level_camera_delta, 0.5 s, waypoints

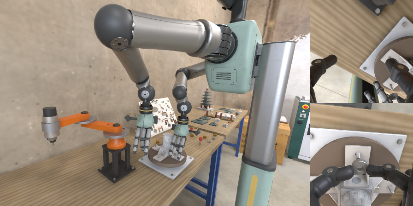R 152 396 732, -3 100 -7, -49 -8 -87, 16, tips 0 -19 129, 23 86 142, 0 14 131, -23 78 145. L -33 317 639, 0 100 0, 14 0 99, 74, tips 0 47 145, 23 -101 131, 0 -45 146, -23 -101 131. Base. Camera 496, 1 19 98, 100 -4 0

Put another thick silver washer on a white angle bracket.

R500513499500500500485t500509495i500503498m500485491 L500500500500500500501t500500500i500497497m500501500r500498498 B500500500
